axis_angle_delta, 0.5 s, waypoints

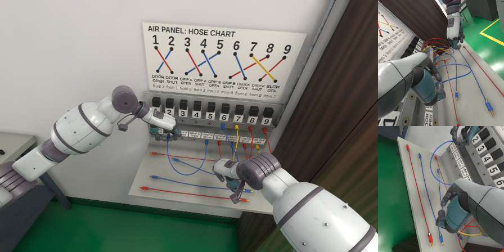R 713 -65 96, 20 -15 -97, 42 90 -5, 4, tips 24 41 133, 26 76 135, 8 54 93. L 725 219 188, 22 -2 -98, -49 86 -13, 0, tips 24 -44 133, 27 -72 135, 8 -56 78. Base. Camera 276 -102 708, 70 35 -63, 48 -88 4

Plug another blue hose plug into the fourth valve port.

right position: -0.5 -5.1 -2.0; rotation: 0.18 -0.08 -0.98 22.6; gripper: 0.4; thumb: 0.0 0.0 0.0; index: 0.0 0.0 0.0; middle: 0.0 0.0 -0.1
left position: 3.5 -4.7 6.0; rotation: 0.77 -0.62 -0.16 0.1; thumb: 0.0 -0.4 -0.1; index: 0.1 0.4 -0.2; middle: 0.0 0.0 0.0
base: 0.0 0.0 0.0
